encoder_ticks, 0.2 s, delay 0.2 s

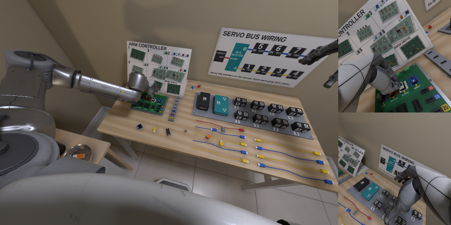R joints 56 94 -43 97 -71 59 -166, 584 -366 389, -5 29 -96, 99 17 0, 104, tips 9 -10 133, 25 112 135, 6 113 135, -11 113 131. L joints 62 65 -94 114 22 -54 97, 636 256 61, 3 -1 -100, -100 -3 -3, 1, tips 16 -38 134, 17 -61 135, 7 -49 68, -11 -47 60. Torso joints 754. Base. Head 14 54. Camera 126 17 642, 56 14 -82, 25 -97 0
2680,3116,1555,3152,1243,2715,157,104,9,-10,133,25,112,135,6,113,135,-11,113,131,2753,2783,973,3344,2296,1429,3150,1,16,-38,134,17,-61,135,7,-49,68,-11,-47,60,754,0,0,2048,2211,2667

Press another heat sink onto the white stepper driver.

2680,3116,1555,3153,1243,2715,157,104,9,-10,133,25,112,135,7,113,135,-11,113,131,2740,2776,975,3334,2281,1430,3157,0,18,-52,130,20,-47,130,7,-48,68,-11,-46,60,754,0,0,2048,2212,2666
